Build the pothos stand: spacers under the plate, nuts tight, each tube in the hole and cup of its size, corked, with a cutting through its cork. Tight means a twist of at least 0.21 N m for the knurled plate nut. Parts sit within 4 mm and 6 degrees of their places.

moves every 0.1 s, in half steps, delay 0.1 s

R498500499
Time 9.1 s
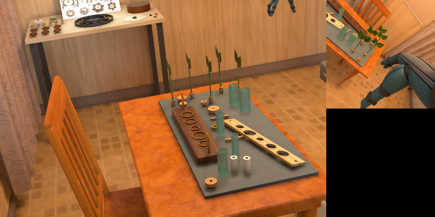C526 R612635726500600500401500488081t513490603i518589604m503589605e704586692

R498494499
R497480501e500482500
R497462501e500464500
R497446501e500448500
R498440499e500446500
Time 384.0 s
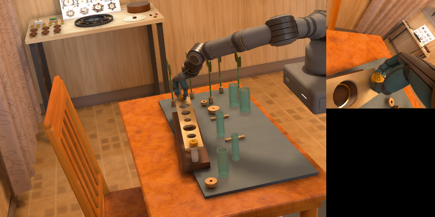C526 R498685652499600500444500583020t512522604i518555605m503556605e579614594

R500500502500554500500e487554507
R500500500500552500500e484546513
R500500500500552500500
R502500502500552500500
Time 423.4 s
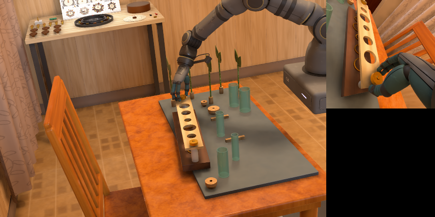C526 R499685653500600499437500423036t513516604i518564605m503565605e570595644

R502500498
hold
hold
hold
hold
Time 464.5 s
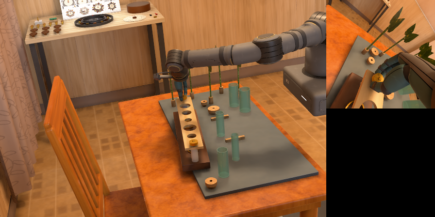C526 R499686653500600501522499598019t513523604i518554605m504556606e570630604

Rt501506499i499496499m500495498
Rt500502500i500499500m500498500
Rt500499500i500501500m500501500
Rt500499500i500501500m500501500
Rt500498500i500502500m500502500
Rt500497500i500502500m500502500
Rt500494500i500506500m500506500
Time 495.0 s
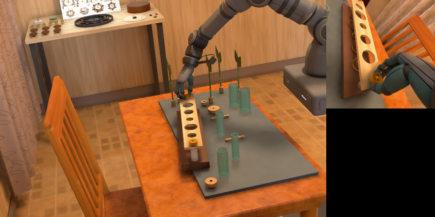C526 R502686654500600499427500431020t511521604i520554606m503553605e572591643

hold
Rt505521493i498483494m501492497
Rt507530488i497477490m501489495
Rt507531487
Ri495477490
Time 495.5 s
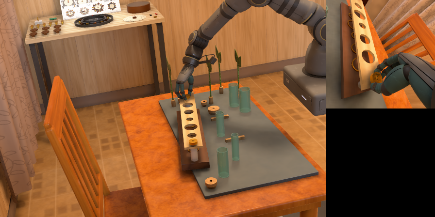C526 R502686654500600499427500432017t512522604i523552605m503552605e573591643

hold
Ri492478490
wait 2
R500500500500504500500
R498500500500508500500
R500500500500516500500t508530487i495477489m501490496
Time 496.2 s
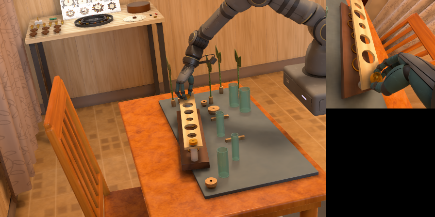C526 R503686654500600499426500433017t511523604i521552606m503552605e573591643

R500500500502520500500
R500500500502518500500
R498500500500514500500
R498500502500510500500
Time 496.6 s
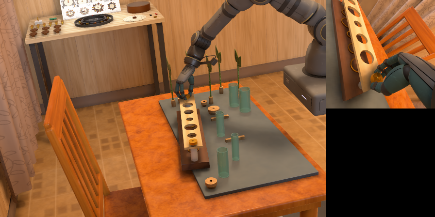C526 R503686654500600500420500440017t512522604i520552605m503553605e574590642

hold
hold
hold
R498500502500504500500
R498500502500508500500
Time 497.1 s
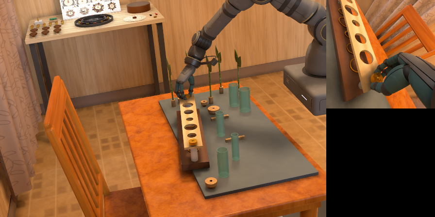C526 R503686654500600500418500443017t511522604i520552605m503553605e574589641

R498500502500514500500t510530487
R498500502500518500500
R498500502500518500500
R498500502500514500500
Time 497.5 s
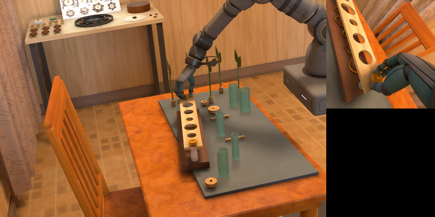C526 R503686654500600499415500448017t512522604i520552605m503553605e575588641

hold
hold
hold
R498500502500506500500
R498500502500508500500
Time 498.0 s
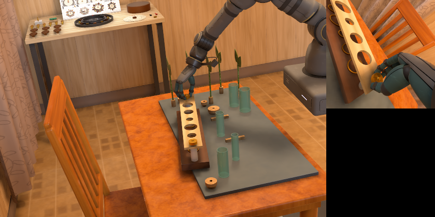C526 R503686654500600499412500452017t512522604i520552605m503553605e575587640

R498500502500514500500
R499500504500516500500
R499500504500516500500t511530487i497477489m501488495
R499500504502514500500
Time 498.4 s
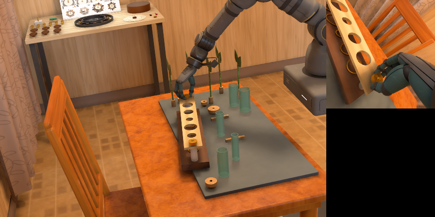C526 R503686653500600499409500457017t511522604i520551605m503554605e576587640

R497500505
Rt512531486i499478489m501487494
hold
Rt495517492i501487494m501490496
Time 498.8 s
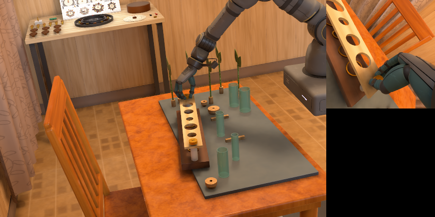C526 R502686653500600500407500462000t522536600i516543602m503549604e576586639

Rt493508497i501489496m500494499
Rt493506498i501490496m500495499
Rt493507497i501488495m500494498
Rt493509496i500487494m501493497
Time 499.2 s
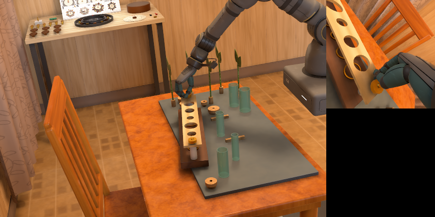C526 R502686653500600500407500463000t524545597i517539601m503544603e576586639

Rt493510495m501493497
Rt492508496i500489494
R503498504t492505498i500491496m499495498
Rt491503500i500493497m499496499
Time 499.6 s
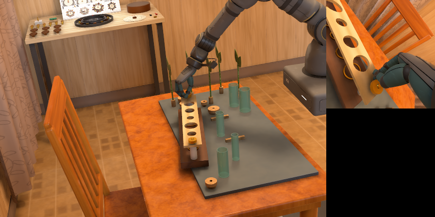C526 R502686653500600500407500463000t524545597i517538602m505543603e576586639

R503494504t491501501i500494498
R501492504
R500486502t490501500m500495498
R500480500t493501500i500494498
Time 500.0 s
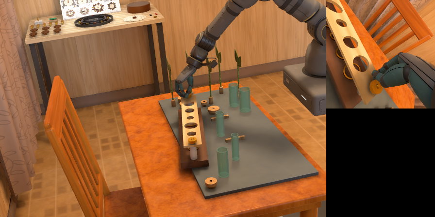C526 R502685653500600500407500463000t525543599i517539603m503544605e576586639

R504474499t492498502i500497499m500497499
R508472498500502500500t491492504i500505501m500503500
R515474495498508500500t490485505i501513502m500510502
R523474493500512500500t490489505i500510502m500507502
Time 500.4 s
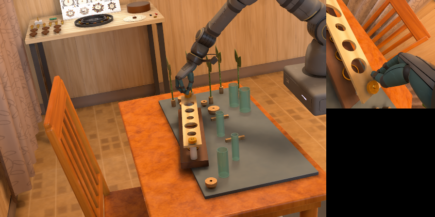C526 R503681653500600500407500464000t525540601i517540603m503543604e578584638

R535480491500516500500t489485504i501513502m500509501
R541482490500518500500t493494501i500504500m500503500
R545486489500520500500t497492500i500507500m500507500
R545484489500520500500t498498500i500501500m500501500
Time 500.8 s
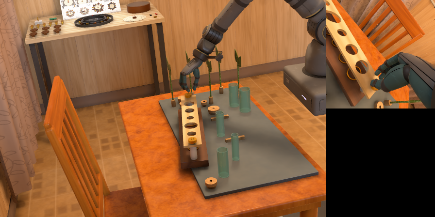C526 R509678652499600500404499473012t514527605i518552605m503552605e584578637

R547486490500520498500t499494500i500506500m500505500
R549488492500518498500t500498500i500502500m500501500
R558492496500518498500t500493500i500507500m500507500
R567496500500516500500t500499500i500501500m500502500
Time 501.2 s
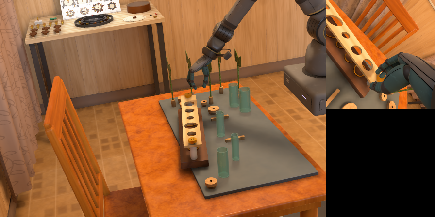C526 R517675650500600500401500485022t513522605i518557605m503556605e591572636

R579498508500516500500t500494500i500506500m500506500
R586500513500514500500t500490500i500510500m500510500
R593502516500512500500t500485500i500515500m500515500
R595504515500512498500
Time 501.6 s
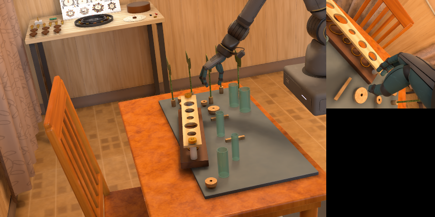C526 R531675651499600500400499494039t513514605i518566605m503566606e601567637

R591506518500512498500
R568506515500510498500
R537506509
hold
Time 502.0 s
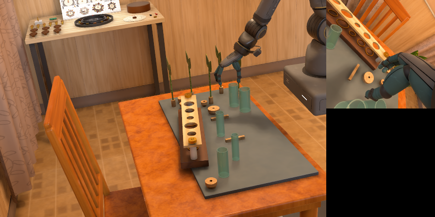C526 R545675654499600500400499501057t513505605i518574605m503575605e611564638

R500502500
hold
hold
R494500499500504500500
R489500498500508500500
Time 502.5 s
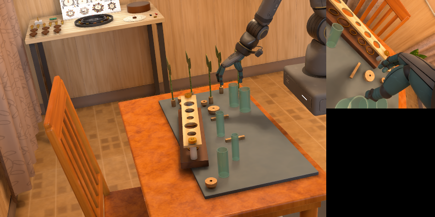C526 R546676654500600500400500501057t513504605i518574605m503575605e611564638

R481500496500514500500
R472498492500520500500
R459496488500528500500
R450496486500536498500e470510455
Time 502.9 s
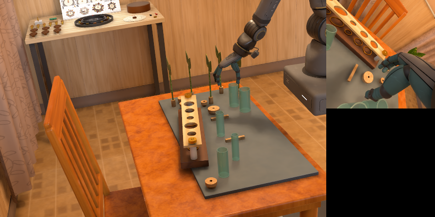C526 R543676653500600500401500510057t513504605i518574605m503575605e610564637

R452498487500542498500
R459498488500544500500
R474498493500546502500
R487498497500546502500
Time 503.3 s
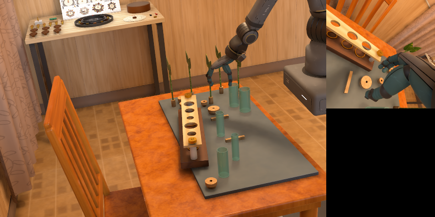C526 R535675651501600499406501534057t513504605i518574605m503575605e605566628

R502498502502546502500
R513500505502546500500
R520500508502546500500
R524502509500546500500
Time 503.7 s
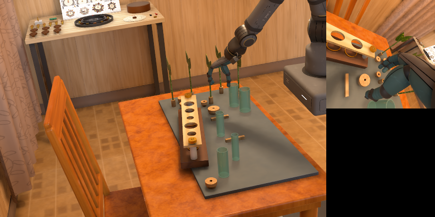C526 R536675651500600500419500559057t513504605i518574605m503575605e605570614

R526502507500546500500
R526502507500546500500
R526502507502546500500
R526504509502546500500
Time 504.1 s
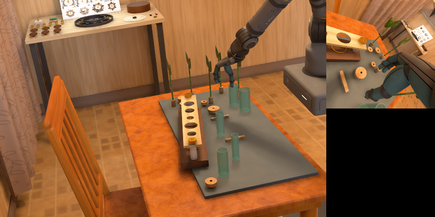C526 R540676652500600499438500579057t513504605i518574605m503575605e606573607

R526502509500544500500
R527502511500546500500
R527502511500546500500
R526502509500546498500
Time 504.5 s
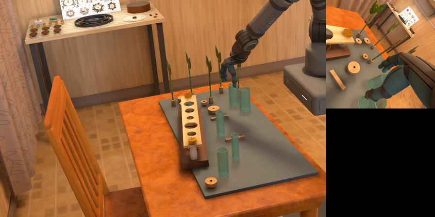C526 R545676653499600500462500593057t513504605i518574605m503575605e607574603

R526504507500546498500
R526504507500546498500
R527506511500546500500
R529508512500546500500
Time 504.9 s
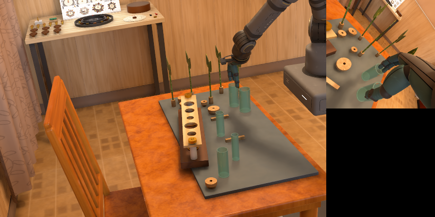C526 R550677655500600500489500599057t513504605i518574605m503575605e605575604

R531510512500544500500
R533512510500542500500
R528514508500538498500
R524518507500534498500
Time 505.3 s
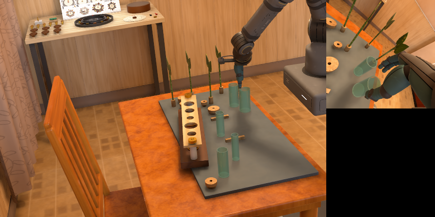C526 R555678656499600500516500599057t513504605i518574605m503575605e603574607

R518518507500526498500
R511516504500518500500
R507512503e487500515
R502510502500504500500e491498514
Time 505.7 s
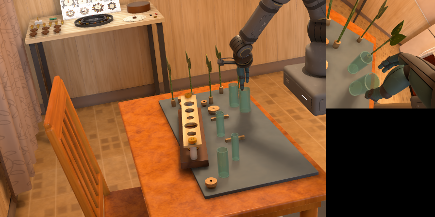C526 R558681657500600500531500595057t513504605i518574605m503575605e599575610

hold
hold
hold
R498502502
R498506502
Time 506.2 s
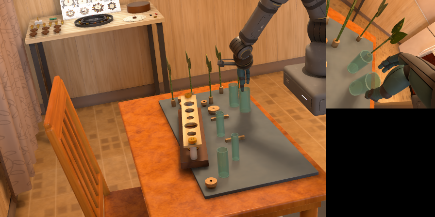C526 R558682657500600500531500595057t513504605i518574605m503575605e598574611

R498514500e487504507
R500520500m500499500e483506508
R500524500t500503500i500497500e481508506
R500524500t500501500i500499500m500498500e482510502
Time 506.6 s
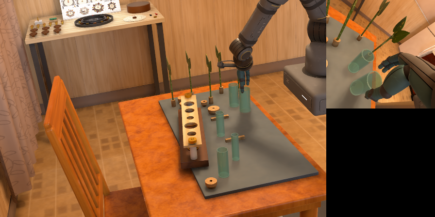C526 R558684657500600500532500595057t513504605i518574605m503575605e596575612

R500522498t500501500i500498500e482510502
R498520498t500506500i500495500m500497500e484510503
R498516498t500501500i500499500m500499500e487508505
R498512500t500499500i500501500e489504506
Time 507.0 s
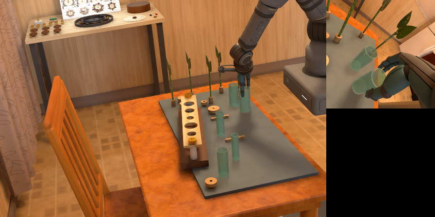C526 R558689657500600501532500595052t513507605i518571605m503572605e593577612

R498506502i500503500m500501500
hold
hold
hold
